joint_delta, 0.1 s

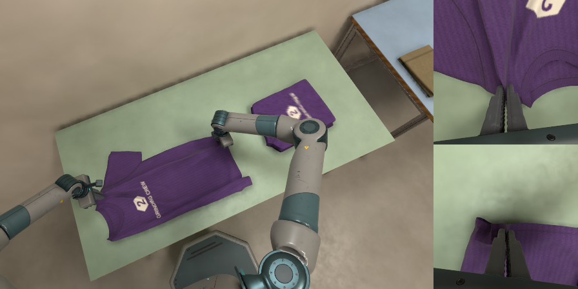R joints 69 47 -98 90 -106 67 -42, 602 -322 54, 0 0 -100, -100 0 0, 4. L joints 86 39 -125 91 -96 52 -35, 602 288 56, 1 0 -100, -100 0 -1, 5. Torso joints 853. Base. Camera 214 -159 1234, 31 -11 -94, -41 -91 -3

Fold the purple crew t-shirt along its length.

R531522507539518533506496 L538522506537515532500502 B500500500
